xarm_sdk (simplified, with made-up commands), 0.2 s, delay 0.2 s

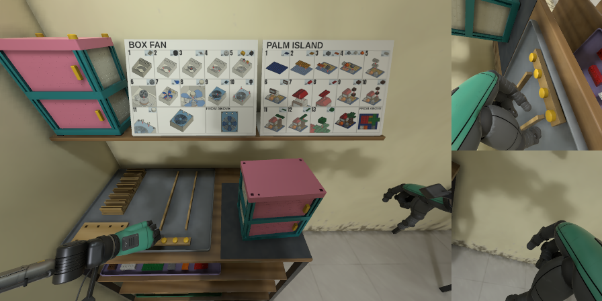R 301 -538 1003, 3 7 -100, 93 -37 0, 49, tips 15 3 125, 15 90 125, 6 43 74, -10 40 66, -21 39 60. L 371 225 860, 57 8 -82, -14 99 0, 14, tips 15 -26 124, 15 -67 125, 6 -44 74, -10 -40 66, -21 -39 60. Base. Head -6 36. Camera 100 -9 1428, 79 -9 -61, -11 -99 0
right.set_servo_cartesian([301.3, -537.7, 1003.4, -179.9, -4.3, 68.2])
right.set_gripper_position(432)
right.move_thumb(15.0, 3.1, 124.8)
right.move_index(15.1, 90.4, 125.1)
right.move_middle(6.4, 43.4, 74.3)
right.move_ring(-10.1, 40.2, 66.1)
right.move_little(-21.4, 38.6, 59.8)
left.set_servo_cartesian([370.9, 225.3, 860.3, -179.9, 35.1, -171.7])
left.set_gripper_position(124)
left.move_thumb(15.2, -26.2, 124.3)
left.move_index(15.5, -66.9, 125.1)
left.move_middle(6.3, -43.5, 74.4)
left.move_ring(-9.9, -40.0, 65.8)
left.move_little(-21.4, -39.2, 59.7)
base.move(0.0, 0.0, 0.0)
head.move(-6.1, 36.0)

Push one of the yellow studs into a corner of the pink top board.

right.set_gripper_position(429)
right.move_thumb(14.8, 3.1, 124.8)
right.move_index(15.0, 90.4, 125.1)
right.move_middle(6.5, 43.4, 74.4)
right.move_ring(-10.2, 40.3, 66.1)
right.move_little(-21.2, 38.6, 59.8)
left.set_servo_cartesian([370.9, 225.3, 848.0, -179.8, 35.0, -171.5])
left.set_gripper_position(127)
left.move_thumb(15.2, -26.0, 124.3)
left.move_index(15.3, -67.2, 125.1)
left.move_middle(6.3, -43.5, 74.7)
left.move_ring(-10.7, -40.0, 66.0)
left.move_little(-20.6, -39.2, 59.4)
